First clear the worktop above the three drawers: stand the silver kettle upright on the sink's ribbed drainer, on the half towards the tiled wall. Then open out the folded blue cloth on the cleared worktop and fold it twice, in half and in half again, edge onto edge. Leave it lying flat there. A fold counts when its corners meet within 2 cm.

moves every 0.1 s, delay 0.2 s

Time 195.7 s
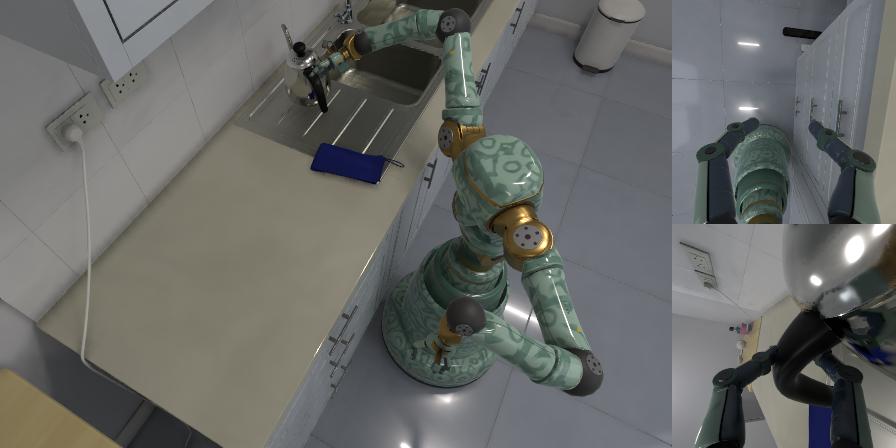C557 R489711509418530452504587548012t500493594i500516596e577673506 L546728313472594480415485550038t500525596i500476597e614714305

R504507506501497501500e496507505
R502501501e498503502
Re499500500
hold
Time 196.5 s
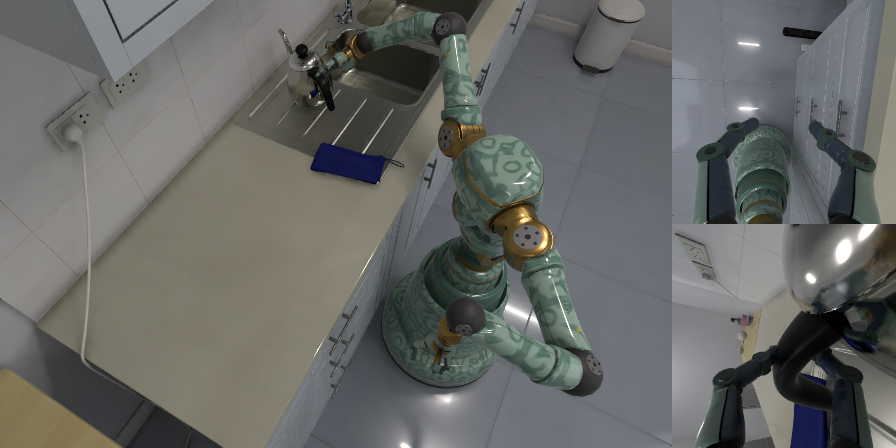C557 R491715513420529448500588548012t500493594i500516596e576676508 L546728313472594480415485550038t500525596i500476597e614714305

R505511500498500506500
R503508499
R502506499
R502506499501500501500
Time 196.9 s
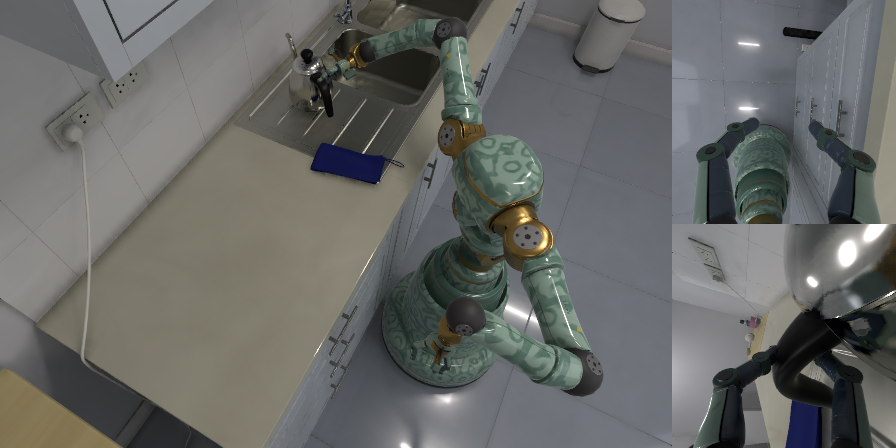C557 R492721513418519447493590544012t500493594i500516596e579683512 L546728313472594480415485550038t500525596i500476597e614714305

R501507499500500501500t500518489i500461462
Rt500507497i500478489
R501500500501500500500t500499500i500501500
R502499500t500498500i500504501
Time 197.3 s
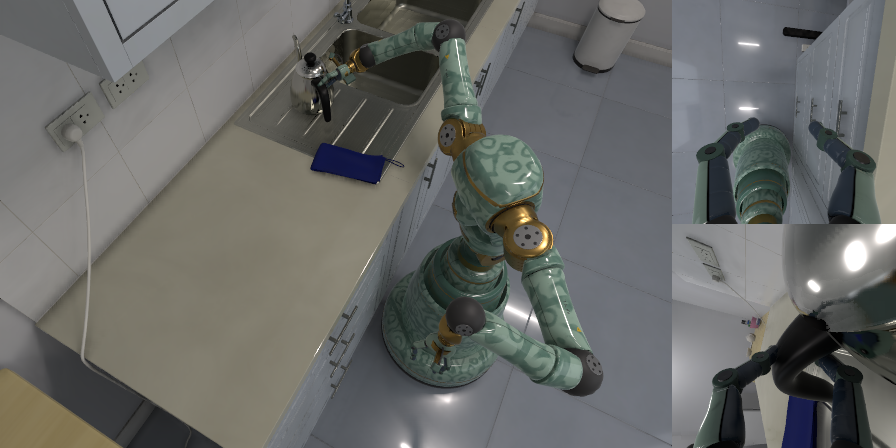C557 R492723513417519447493590543012t500492594i500515595e578685513 L546728313472594480415485550038t500525596i500476597e614714305

Rt500497500i500506500
Rt500484501i500512500
Rt500481501i500513500
Rt500487501i500506500
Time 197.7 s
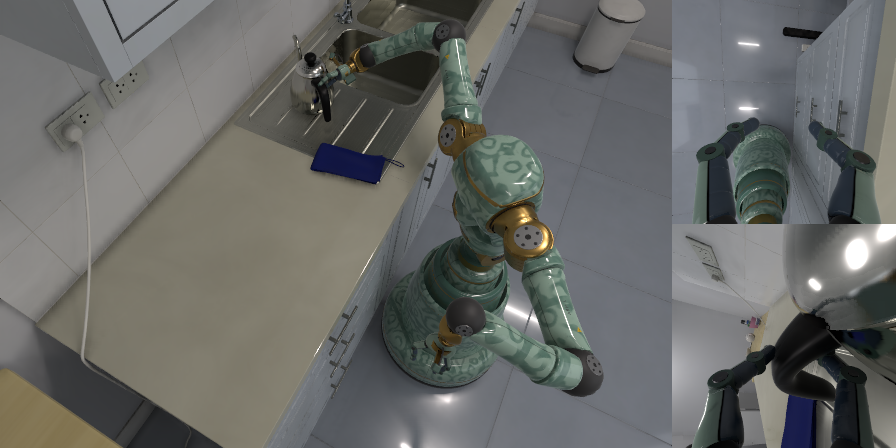C557 R492723513418519447493590544020t500488595i500520596e578684513 L546729313472594480415485550038t500525596i500476597e614714305

Ri500500501
Rt500500501
Ri500498500
hold
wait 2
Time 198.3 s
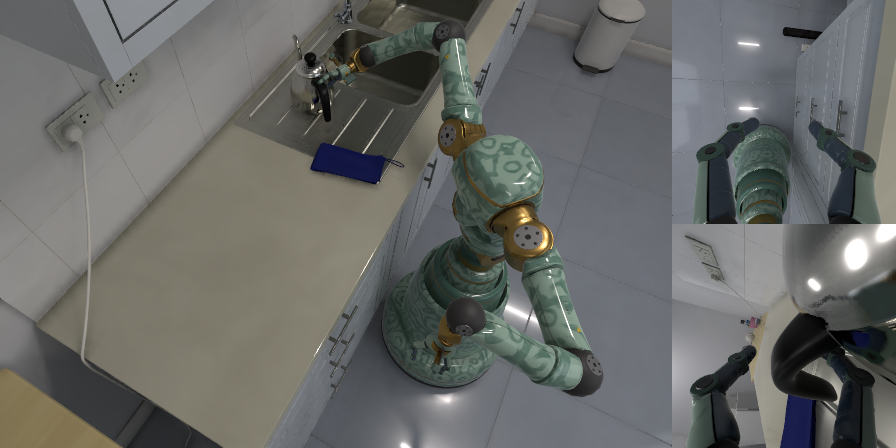C557 R492723513418519447493590544042t500473597i500526596e578684513 L546728313472594480415485550038t500525596i500476597e614714305

hold
hold
R502498500
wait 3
R514497504e505493497 L497498511501499498500
R526494508t500501500i500499500e513488494 L493496522502499496500
R528494506500502498500t500509498i500487498e517486492 L491495525503499496500
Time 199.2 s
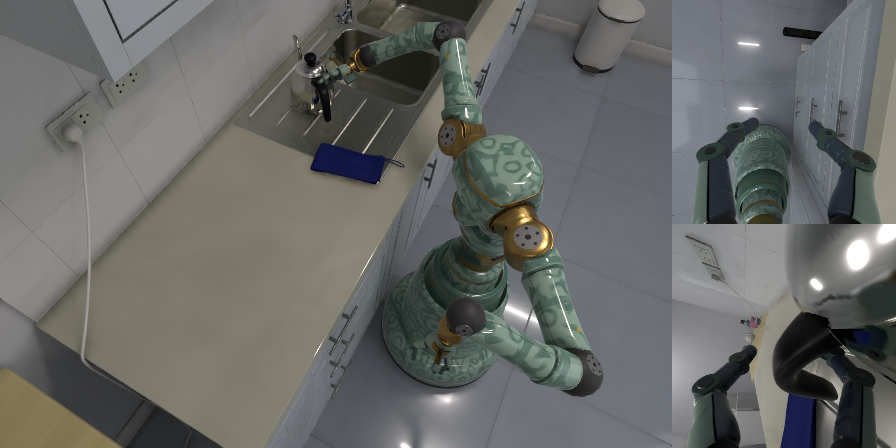C557 R493723513418519447493590544042t500473597i500526596e579684513 L546728313472594480415485550038t500525596i500476597e614714305

R525497501500504495500t500501499i500498500e516484490 L491495525504498496500e469501502
R519499496501508491500t500499500 L491496525504498496500e471497503
R514500493501511488500t500497501e514480486 L491496525503499496500e472495504
R511501490501512487500e515483486 L491496525503499495500e473492505
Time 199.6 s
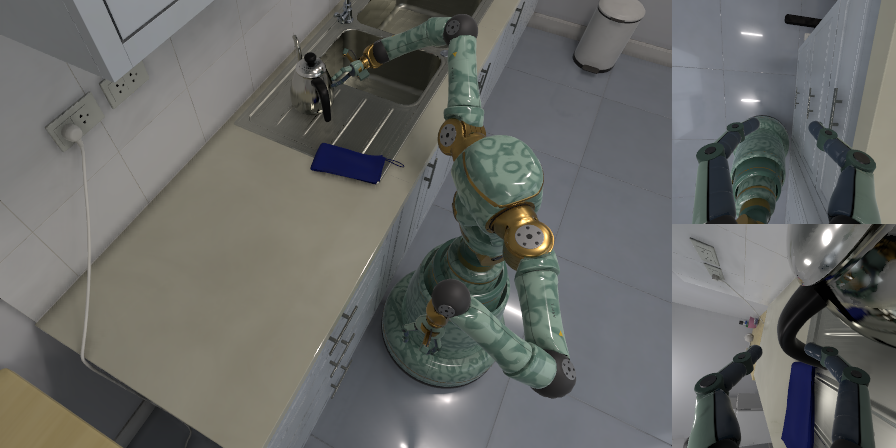C557 R503722515417522449497590544030t500478596i500520596e585678510 L543727323478596484413488548038t500525596i500476597e601716305

R510502489501512487500e513485486 L491495525504498495500e475490506
R509503488501512487500e511486485 L491496525504498496500e476490507
R509503488501511486500e513490489 L491496525503499496500e477491508
R510503489501510487500e519501497 L492496522503499496500e479491508
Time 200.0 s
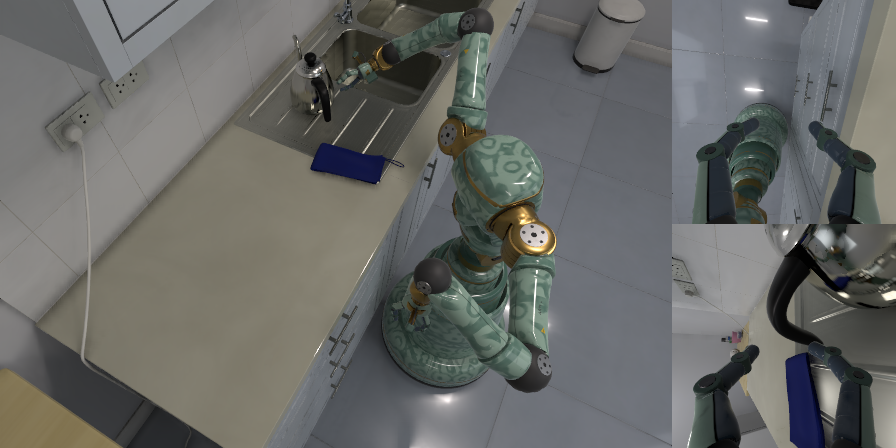C557 R508723511415539465522587543037t500475597i500524596e592670503 L538725334486598488411492545038t500525596i500476597e589713307

R509502490501510488500e522509503 L493497520503499497500e483491508
R507501492501509490500e518511505 L493498519503499497500e485492507
R505501493501509492500e511509504 L493498517503499497500e486492507
R504501492501508492500e506506502 L494498516502499498500e487492507
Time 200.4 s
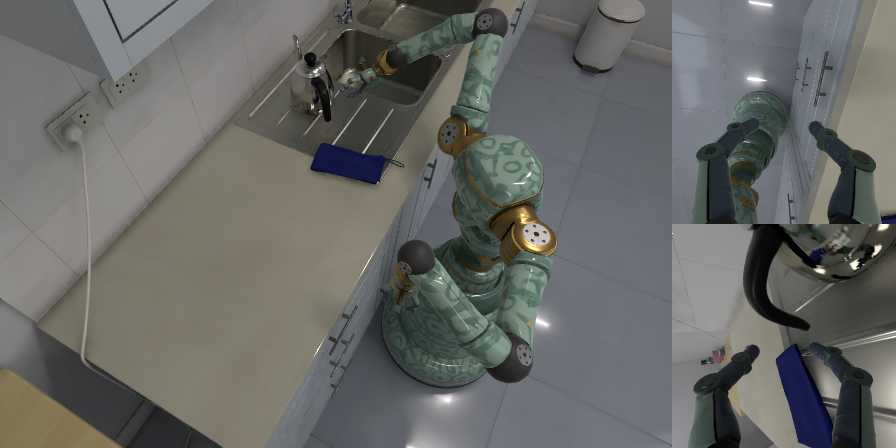C557 R512725507420556479546580539038t500475597i500524596e600670501 L534724344492599493410496543038t500525596i500476597e581709310

R505501491501508491500e504504502 L494498516502499498500e487492508
R506502489501510489500e501501501 L492498519503499497500e485490510
R507503487501512487500e496496499 L490498523504498497500e484488512
R508504482501513487500e491492497 L489499524504498497500e484488513
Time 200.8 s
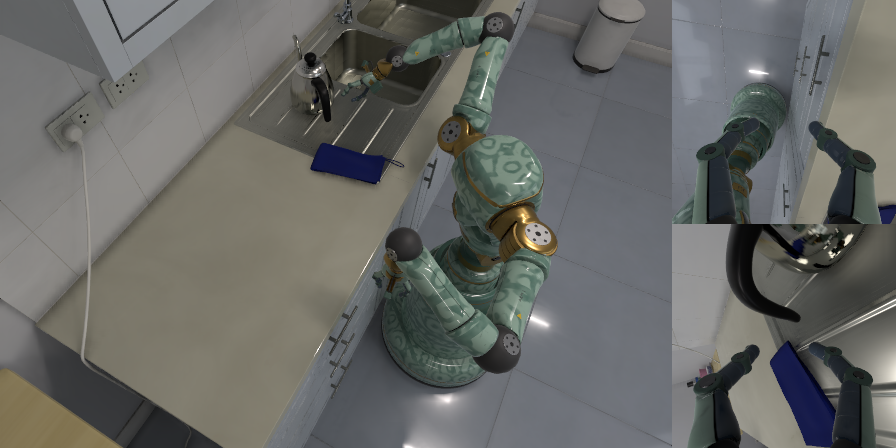C557 R514726502427568491562571533038t500475597i500524596e604673503 L531723353497600497409498541038t500525596i500476597e573704315

R508506477502513487500e486488495 L489500524504498498500e485488514
R508508472502513487500e480487494 L490500524504498498500e485489514
R507509468501513487500e474491497 L489500524504498498500e484493515
R506509467500513486500e468496502 L488501524503498499500
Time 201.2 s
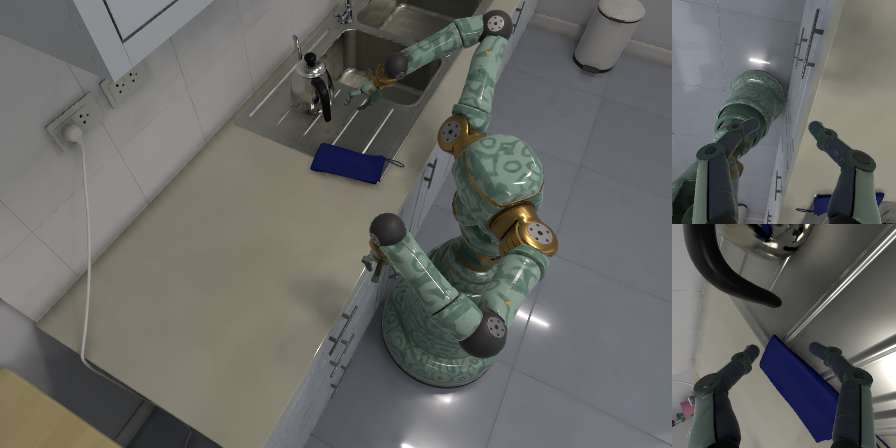C557 R517728495439579503578558523038t500475597i500524596e601670501 L526723363501600502408500539038t500525596i500476597e568700319

R505509466501513486500e462499506 L489502524504498499500
R505509465501513487500e455503505 L489502524504498499500
R505509466501513487500e452505503 L488502523504498499500
R505509466501513487500e449506498 L488503523504497499500
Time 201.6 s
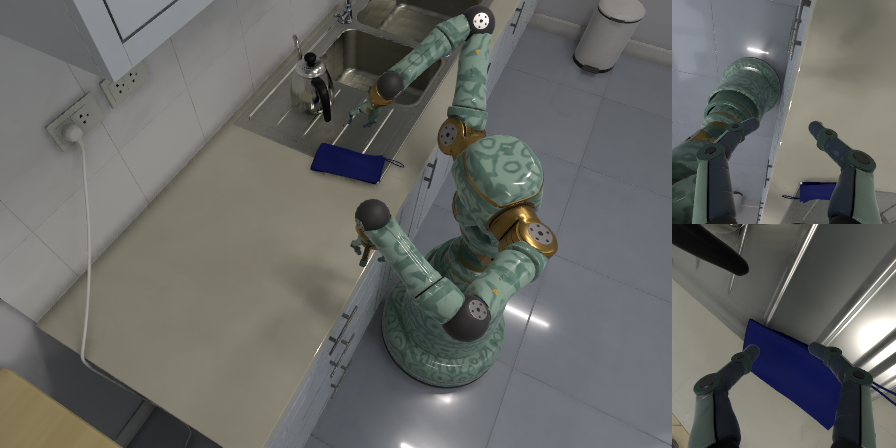C557 R519732481459590515591540508038t500475597i500524596e588668501 L521724373503600507407500536038t500525596i500476597e561698326

R505508466501512487500e449504490 L488503523504497499500
R505509465500512487500e452500481 L489503523504498499500
R505509465500513487500e454500476 L489503523504498499500
R505509465501512487500e455504475 L488502523503498499500
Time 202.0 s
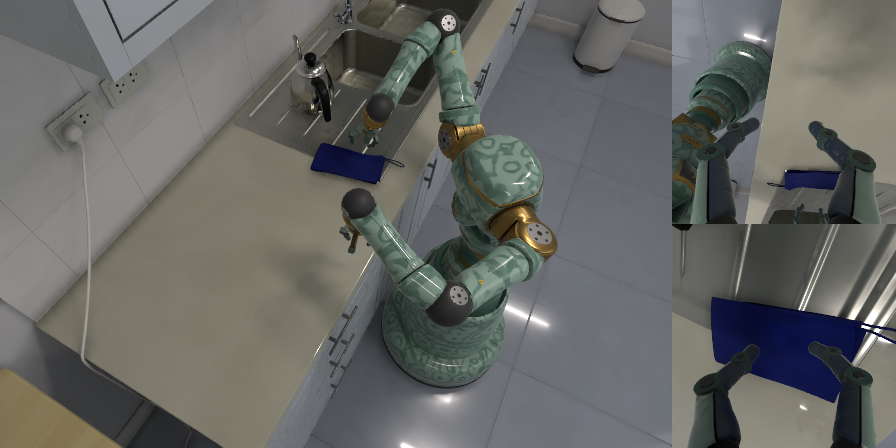C557 R521737466482596523597521490038t500475597i500524596e567669500 L515725384505599513405500532038t500525596i500476597e554698333

R505509469501511488500e461507477 L490502521503498499500
R503505482500506493500e478505485 L495501512
R502501493e492502495
L502499500
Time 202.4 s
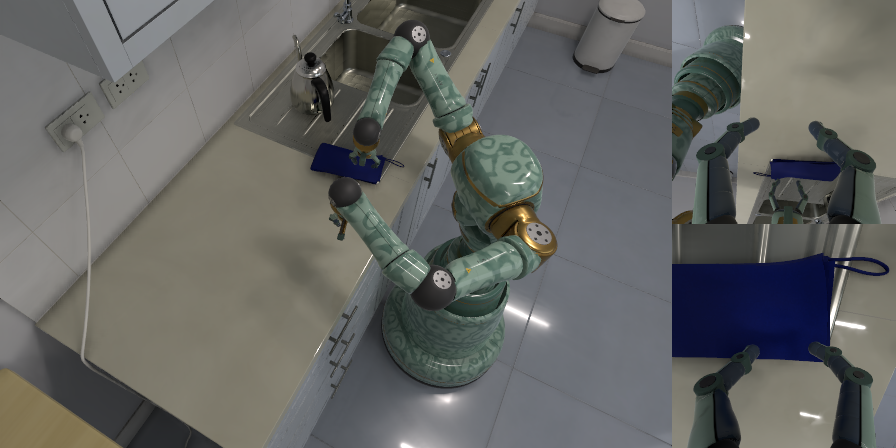C557 R523741451507597525596501471038t500475597i500524596e547671489 L509727395506598519404501529038t500525596i500476597e549699342

R501499500500500500500
hold
hold
hold
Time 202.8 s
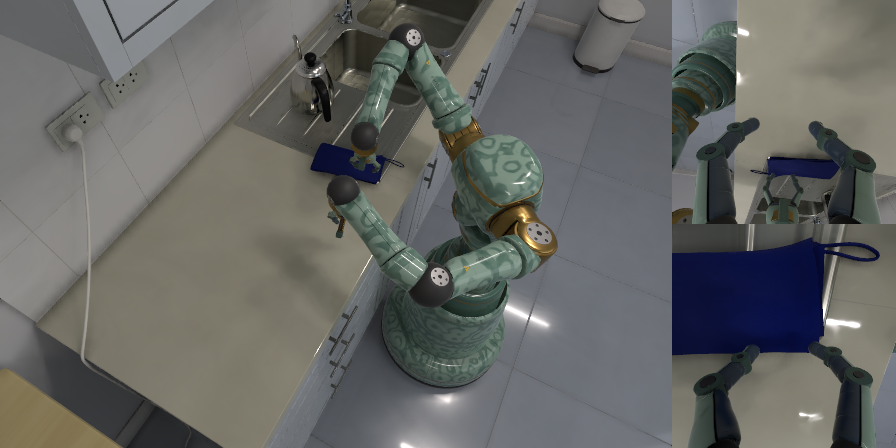C557 R523741450507597525596500471038t500475597i500524596e547671489 L509727395506598519404500529038t500525596i500476597e549699342

L502499498
L502499497
hold
hold
R501513499e489511501
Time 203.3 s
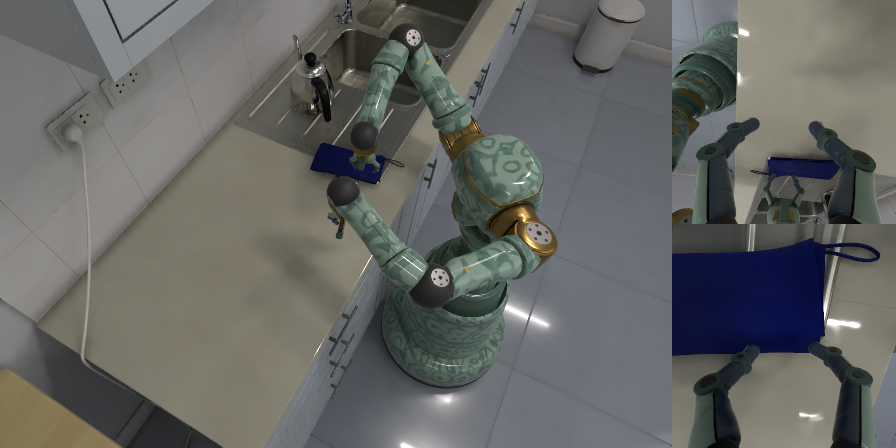C557 R523741450507597525596500471038t500475597i500524596e547671489 L509727395506598519404500529038t500525596i500476597e549699342

R501525498e482517500
R501524499
R502516500
R502508500
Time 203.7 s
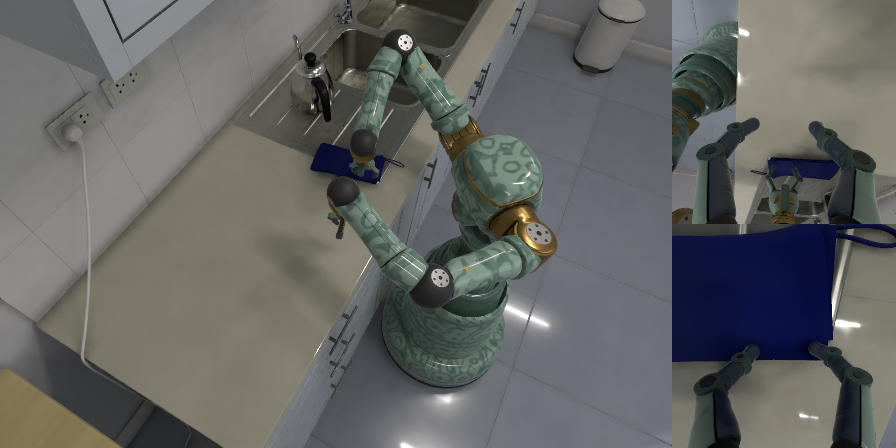C557 R523749450507597525596500471038t500475597i500524596e542676489 L509727395506598519404501529038t500525596i500476597e549699341

Rt500505500i500496502
Ri500496502
Rt500505500
Rt500505500
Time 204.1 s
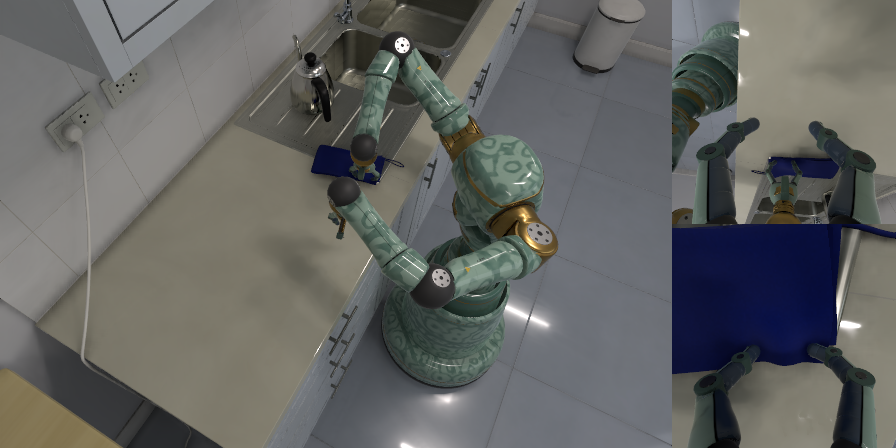C557 R523750450507597525596500471035t500477596i500522595e541676489 L509727395506598519404500529038t500525596i500476597e549699341

Rt500505500
Rt500505500i500497502
Rt500505500i500502502
Rt500505500
Rt500505500
Rt500505500
Rt500506500
hold
Rt500501500i500500502
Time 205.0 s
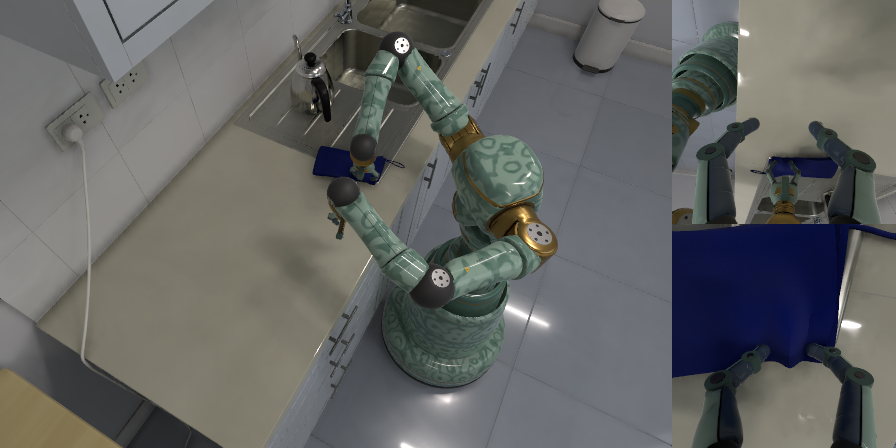C557 R523750450507597525596500471027t500484597i500522595e541676489 L509727395506598519404500529038t500525596i500476597e549699342

R502505501t500516492i500477493
Rt500529480i500460476
Rt500533470i500457461
R501500501t500526476i500465466
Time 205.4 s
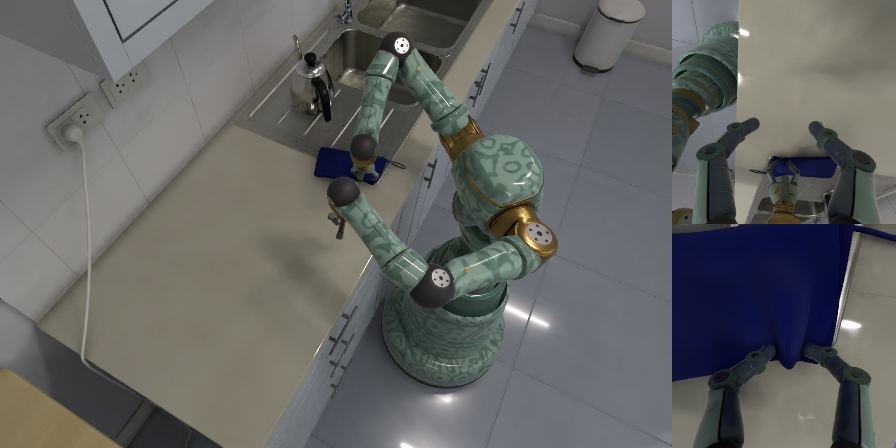C557 R523751450507597525596500471010t500493594i500513593e541676489 L509727395506598519404500529038t500525596i500476597e549699341

R499491501i500466469
R496482502
R495477502t500526476i500466468
R495477502t500527475i500466467
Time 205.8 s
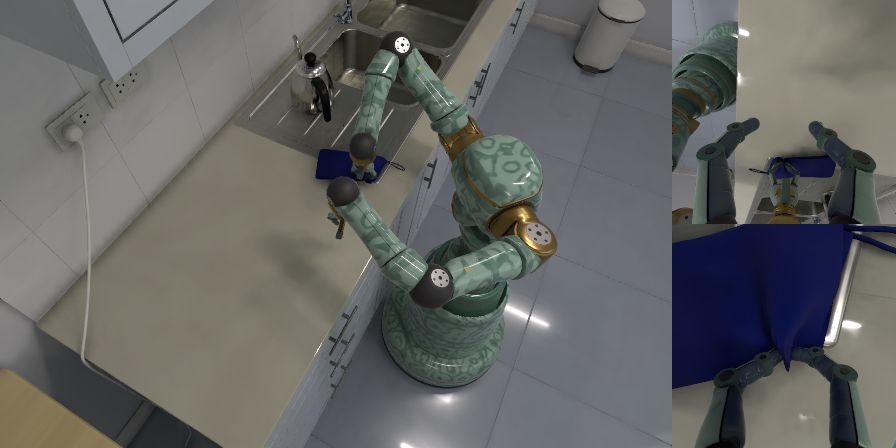C557 R522749450507597525596500471001t500496592i500508591e542676489 L509727395506598519404500529038t500525596i500476597e549699341

R497485501i500466466
hold
Rt500528474
hold
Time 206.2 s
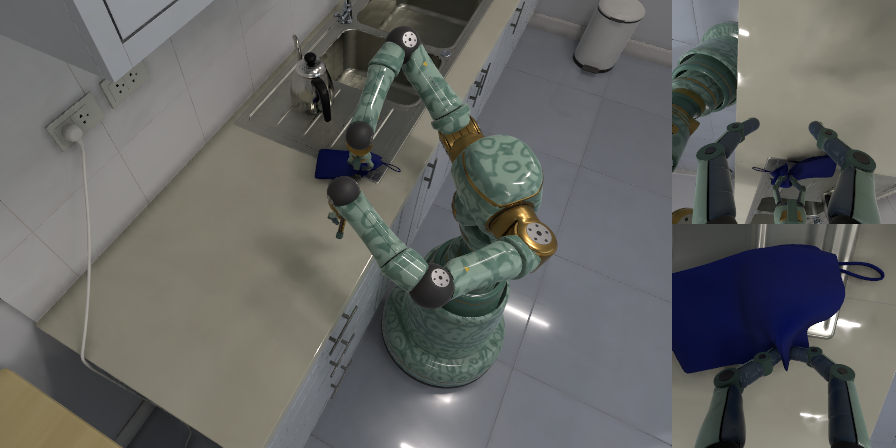C557 R520741451507597525596500471001t500495593i500507592e545674491 L509727395506598519404500529038t500525596i500476597e549699341

Ri500466465
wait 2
R497498493495505502500 L501500494499505502500
R492497487490511504500 L499499488498510504500
R491496485488513505500 L499499485497511504500
R490497485489513505500 L499499485497511505500
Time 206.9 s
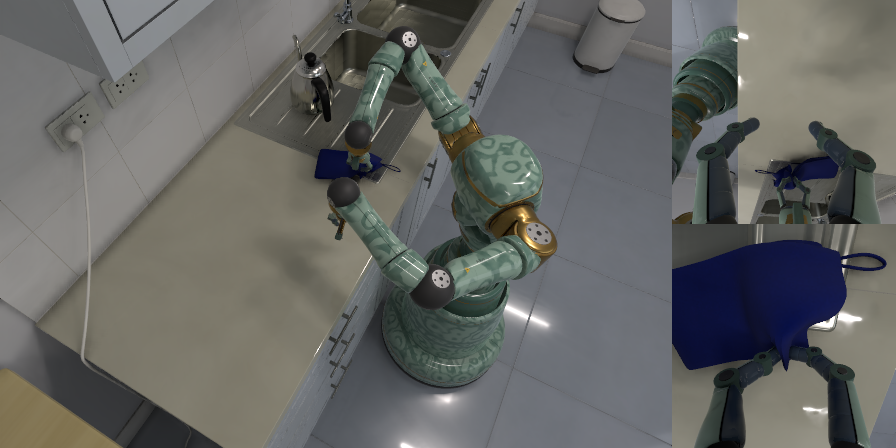C557 R519741449506598519594501466001t500495593i500507592e545674491 L509727393505598518406499534038t500525596i500476597e549699341

R490498484490513505500 L499499486497512505500
R490498483492514504500 L499499486497512504500
R490499483495515503500 L499500485497511504500
R489500483498517502500e487501485 L499500485498511505500
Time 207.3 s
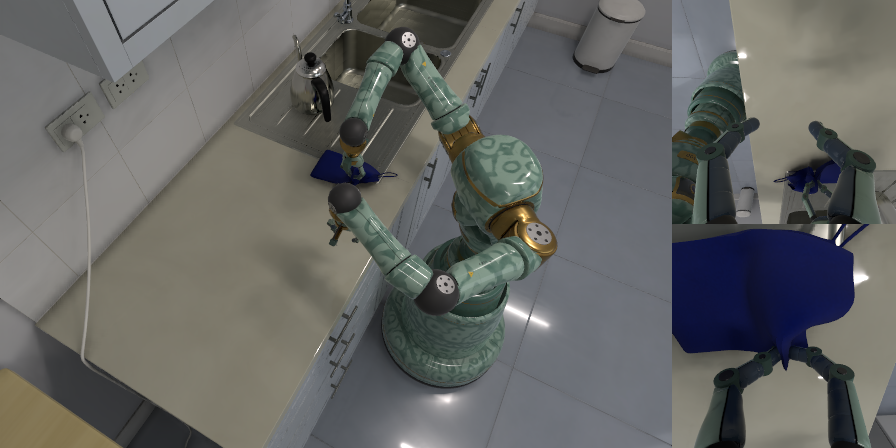C557 R514740442501600503585500447001t500495593i500507592e545675491 L508727387501599512414495551038t500525596i500476597e551699338

R489501482500518500500e483505484 L499499486498512505500
R489501482500518500500e483506483 L499499486497512505500
R489501481500518500500e484505483 L499499486497511505500
R489501481500518500500t500529473e484506483 L500499486497511504500
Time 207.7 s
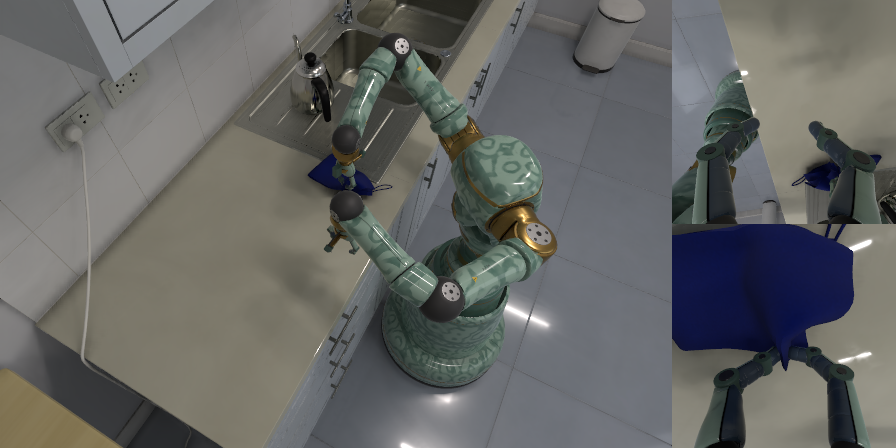C557 R508741434500600500568500427001t500495593i500507592e540675486 L506727380496600509425491565038t500525596i500476597e553700335

R489501482500518500500e485507483 L500500486497511505500
R489501482500517500500e485509483 L499500486497511505500
R489501481500517500500e486509483 L499499486497512504500
R488502481500517501500e486510482 L499499486497512504500
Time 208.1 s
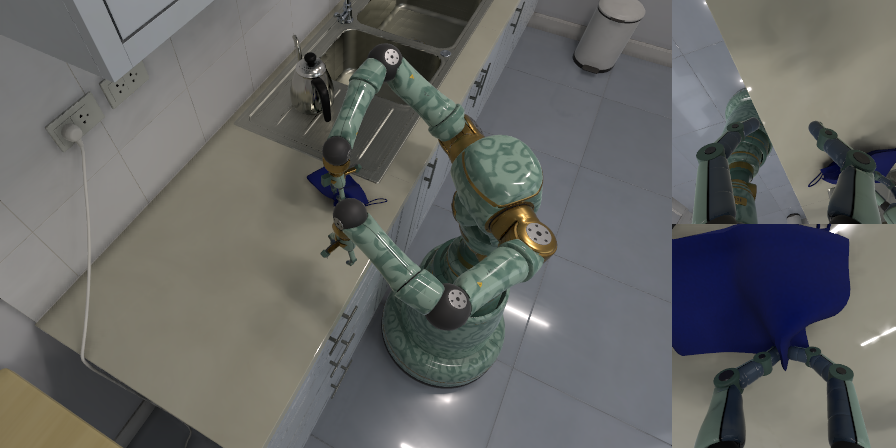C557 R503742426500600500546500411001t500495593i500506592e534677479 L506727374490599506437489577038t500525596i500476597e555700331

R487504479499516501500e484516482 L499499486497511505500
R486505477499515500500e479529484 L499499486497511505500
R485505476500514500500e476544487 L499499486497512505500
R487505480500513500500e477556489 L499500487498511504500
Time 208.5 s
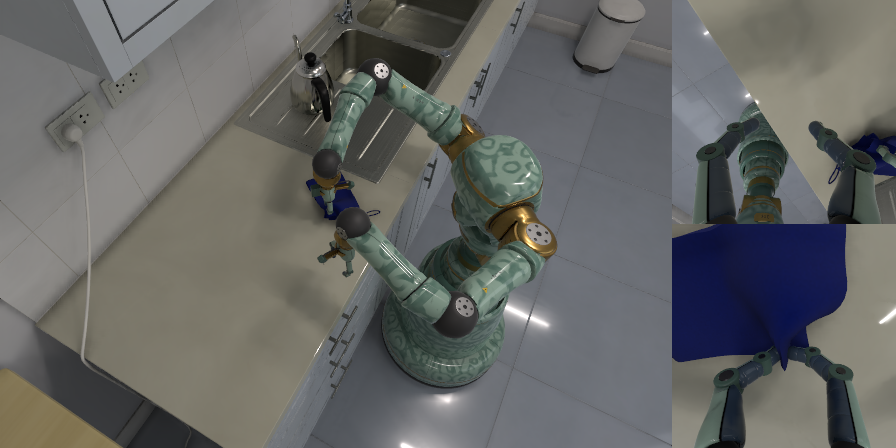C557 R497743417500600500523500403001t500494593i500506592e528682471 L504727368484599503453490588038t500525596i500476597e558700328

R493503489499509500500e487539494 L500500492499506502500
R498500498e496515498 L501499498499502501500
R501498500500501501500
hold
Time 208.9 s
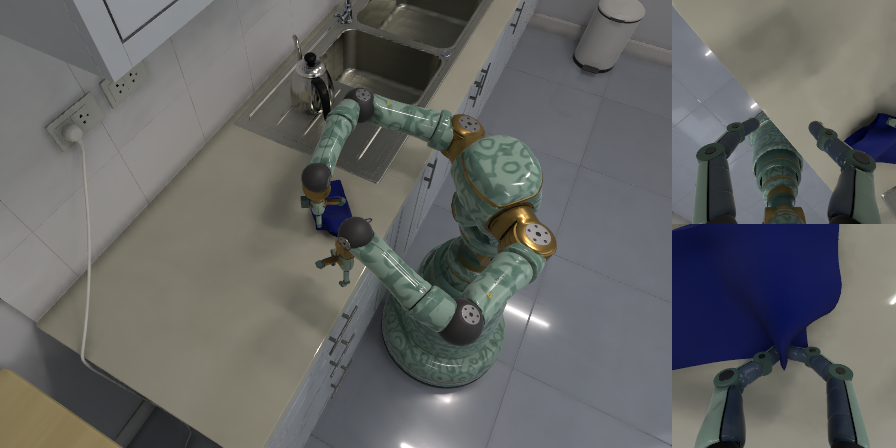C557 R492745410500600499507499400001t500494593i500506592e519701468 L504727363480598503465490593038t500525596i500476597e561701325

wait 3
L501499501
hold
hold
Rt500529473i500467466
Rt500522484i500473479
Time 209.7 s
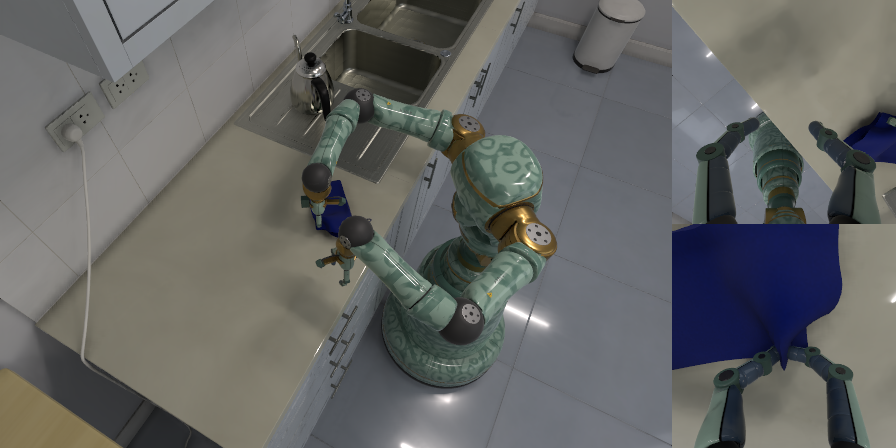C557 R492745410499600500507500400001t500495593i500506592e519701467 L503727364480598502465490593038t500525596i500476597e561701325

Rt500501499i500495499
Rt500483503i500515505
Rt500480503i500519504
Rt500481502i500522503
Rt500492500i500511500
Rt500499500i500503500
R503497501
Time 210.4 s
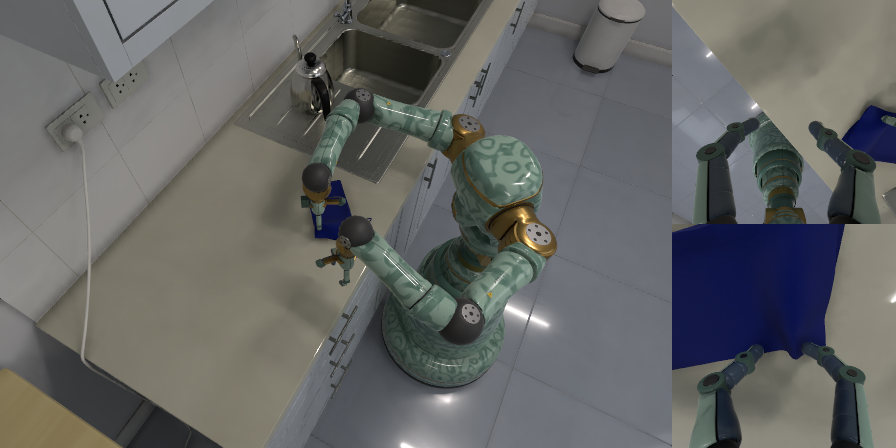C557 R492745410499600500507500400035t500476597i500522597e519701467 L503727364480598502465490593038t500525596i500476597e561701325

R510487506e504488505
R518476512500499500500i500499500e509478512
R522474516500494500500e512474514 L502499501
R523478517500489500500e514476516
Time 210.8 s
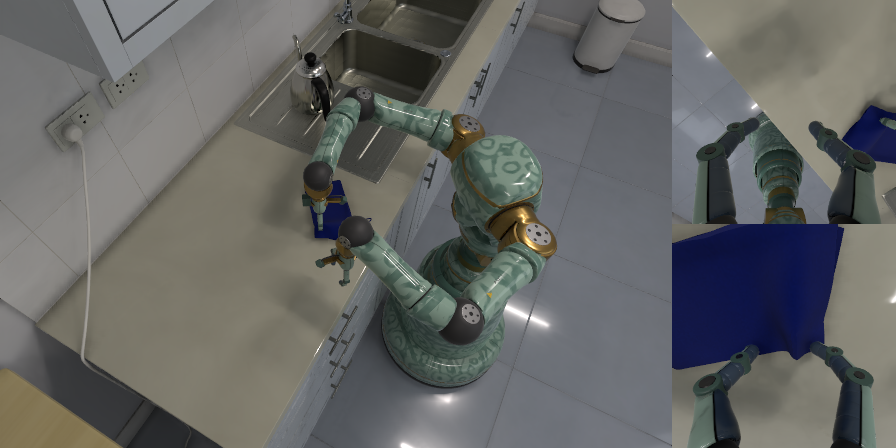C557 R494743411499600500506500400039t500475597i500525597e520698469 L503727364480598502465490593038t500525596i500476597e561701325

R523482517500485500500
R523485517501482499500
R523486517501481499500
R523486516500481500500
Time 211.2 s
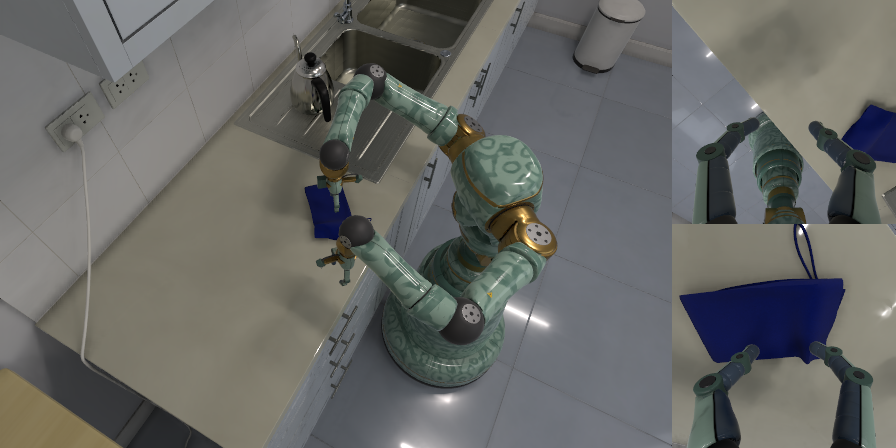C557 R503733418499600500521500402039t500475597i500525597e526689477 L504727364480598502465490593038t500525596i500476597e561701325

R523486516500481500500
R523485517500481500500e509503517
R523485517500482500500
R523486517500482500500
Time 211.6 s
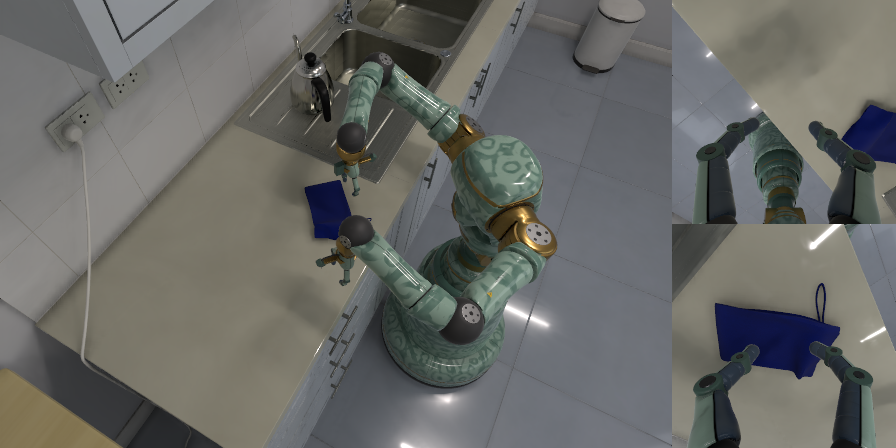C557 R514726426500600500552500414039t500475597i500525597e533688488 L504727364480598502465490593038t500525596i500476597e560701325

R524486517500481500500
R522487515500482500500
R513492509500489500500
R505497503
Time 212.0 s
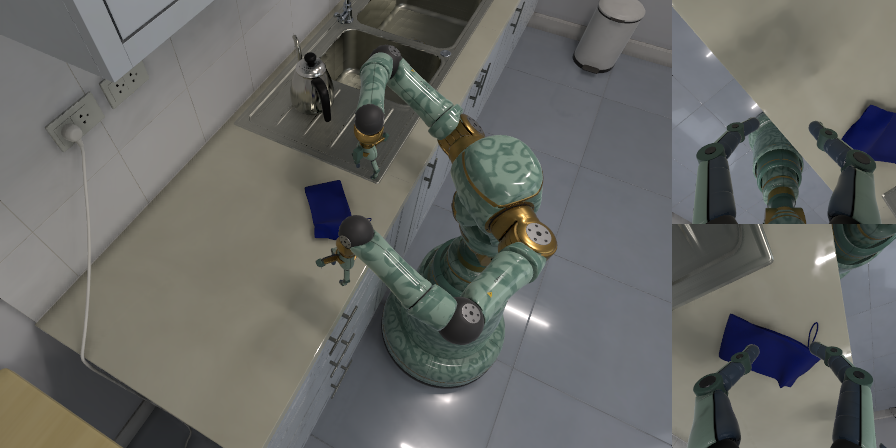C557 R524720434500600500574500432039t500475597i500525597e538688495 L504727364480598502465490593038t500525596i500476597e560701325

hold
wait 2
R501499500
R500498502
R499498505501500501500
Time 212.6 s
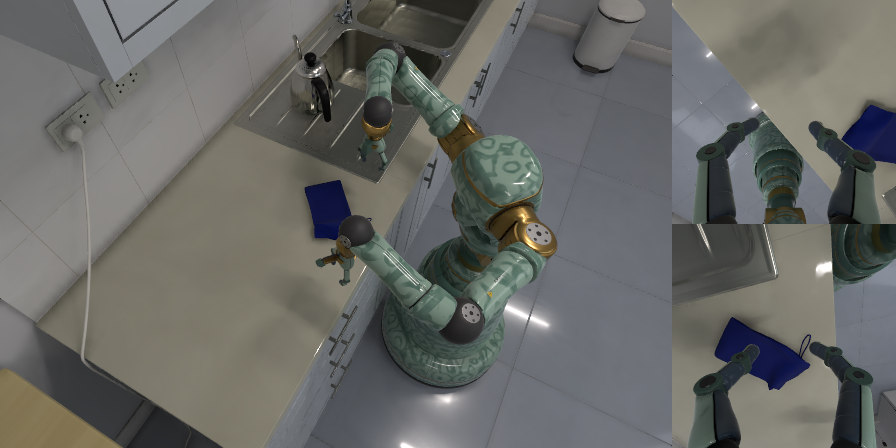C557 R526719435500600500578500437039t500475597i500525597e539688496 L504727364480598502465491593038t500525596i500476597e560701325

R498498507
R497497510501499501500e507497505
R496496513501499502500e511495508
R496495515500499502500e512497509
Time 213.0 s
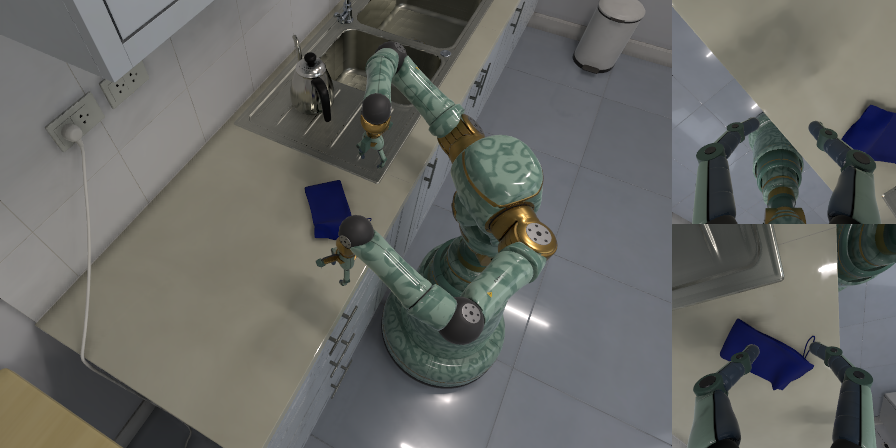C557 R525718438499600501578502438039t500475597i500525597e541688498 L504727364480598502465490593038t500525596i500476597e560701325

R495495517500499502500e513498510
R495495519500499502500e514499511
R496496521499498501500e515501512
R496496523498497501500e517503513
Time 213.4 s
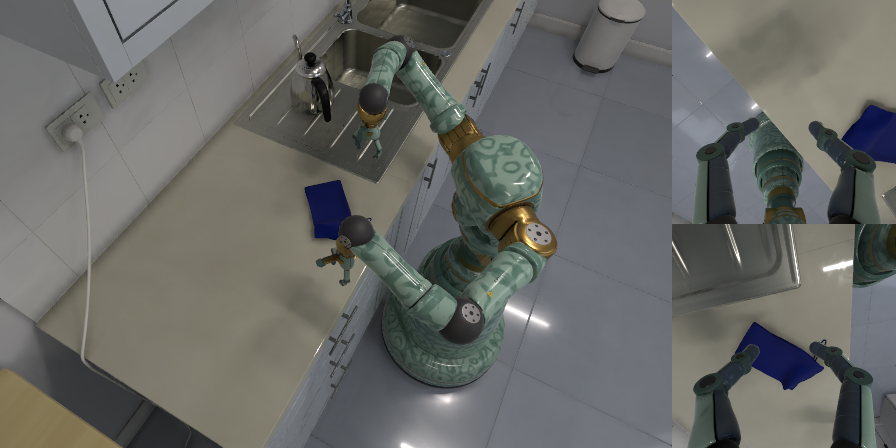C557 R522716446496600501579504439039t500475597i500525597e547687503 L504727364480598502465490593038t500525596i500476597e560701325

R496497524497496501500e517505513
R497498524496496501500e517508513
R499500523496494501500e516511513
R499502522495492501500e515514513
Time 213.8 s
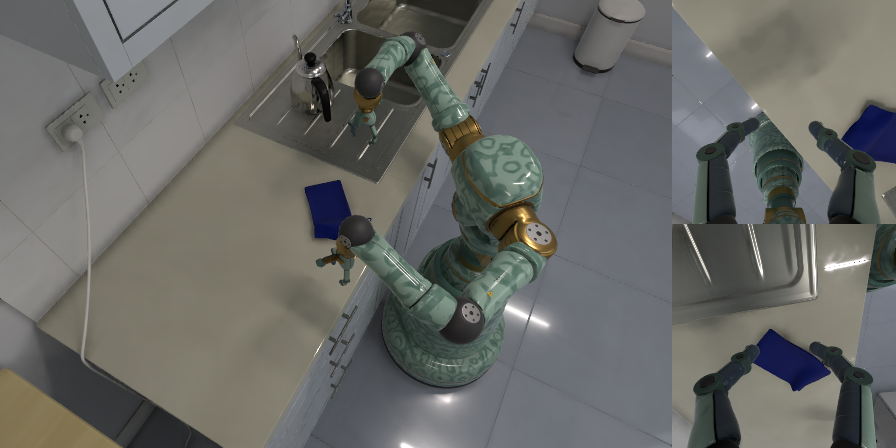C557 R520716456495600496582502443039t500475597i500525597e555690509 L504727364480598502465491593038t500525596i500476597e560701325

R499504520493491500500e513516512
R499507518492489500500e510519510
R499509514492487501500e508521509
R499510509491485501500e504521506
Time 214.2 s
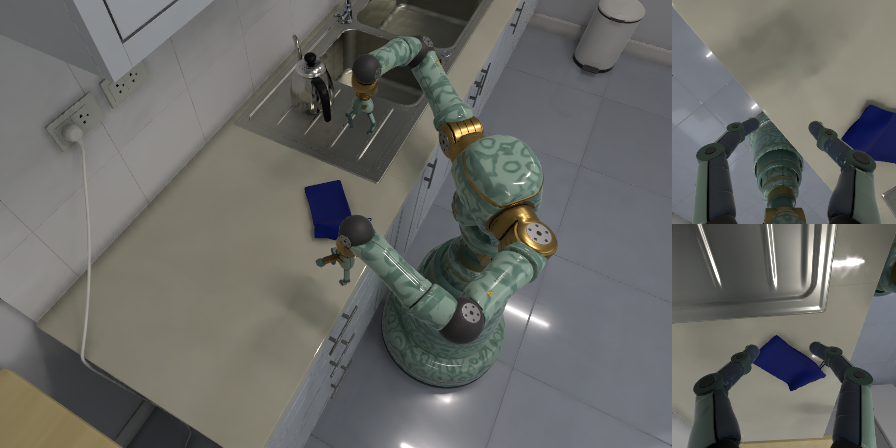C557 R519717464495599486588498453039t500475597i500525597e560696513 L504727364480598502465491593038t500525596i500476597e560701325

R498510504491483502500e500522504
R497511500491480503500e496521502
R497511495492478503500e493521499
R497511490492476504500e487520496
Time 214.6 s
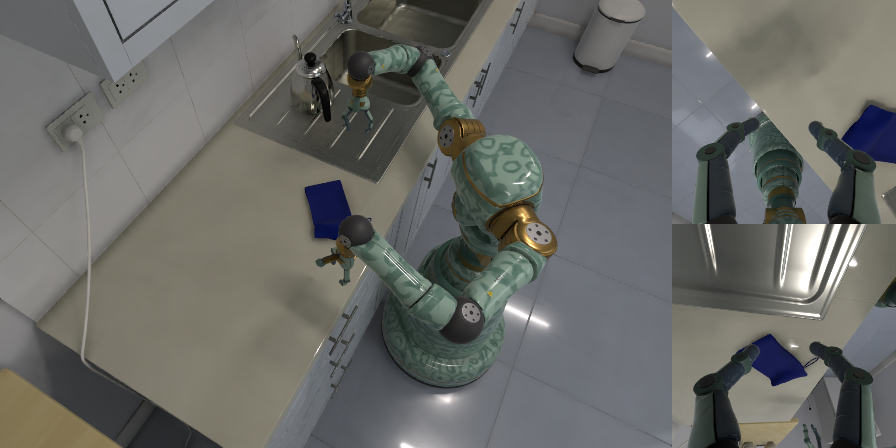C557 R517722467498596472597495477039t500475597i500525597e562706516 L504727364480598502465491593038t500525596i500476597e560701325

R496510486493475505500e480524493
R495507482494474506500e480515492
R495504479496472507500e477507489
R495502477497472507500e476504487
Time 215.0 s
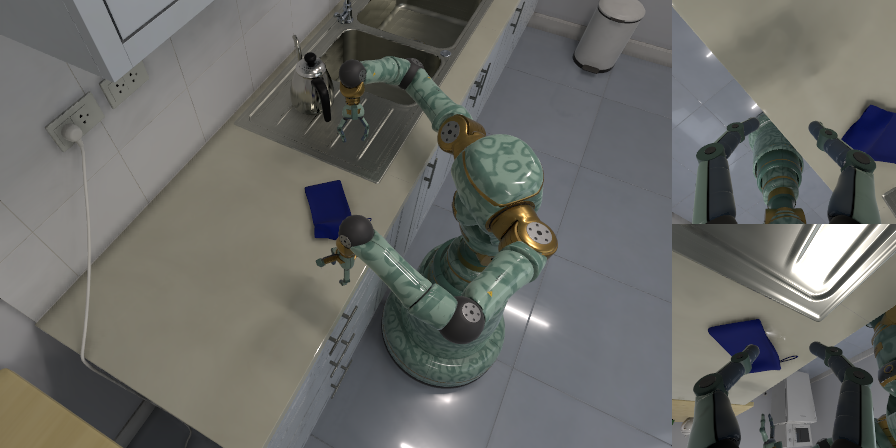C557 R515726462505592462599501514039t500475597i500525597e557715515 L504727364480598502465491593038t500525596i500476597e560701325

R496501476498472508500e475502485
R496498476500473508500e476496484
R497496477502474509500e478492485
R498495479503474509500e480489485
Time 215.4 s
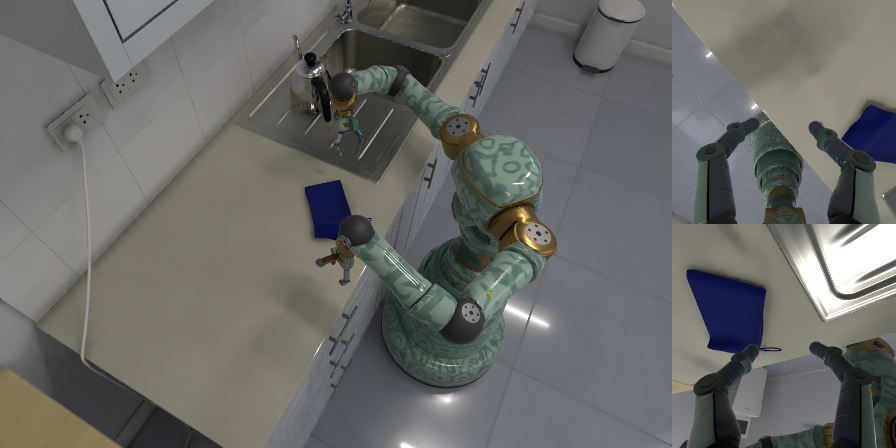C557 R512727452511592462583513554039t500475597i500525597e548717510 L504727364480598502465491593038t500525596i500476597e560701325

R498494481505476508500e481486484
R498493483506478508500e484482485 Le499498502
R499494486506479508500e488481486 Le499501501
R499493489507481507500e490480486
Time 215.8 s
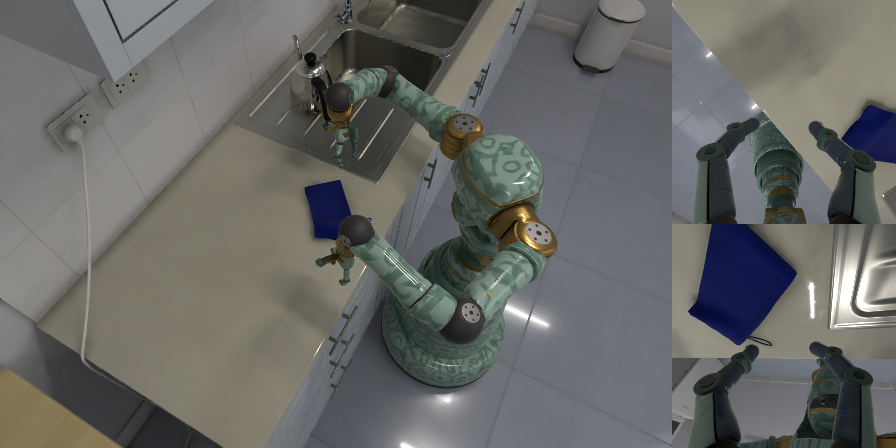C557 R511725444512595472555517582039t500475597i500525597e539712504 L503727364480598502465491593038t500525596i500476597e561701325

R499492492507483507500e492480487
R499492494507485506500e495482490
R499493496507488506500e496483490
R499493497507490505500e498484492
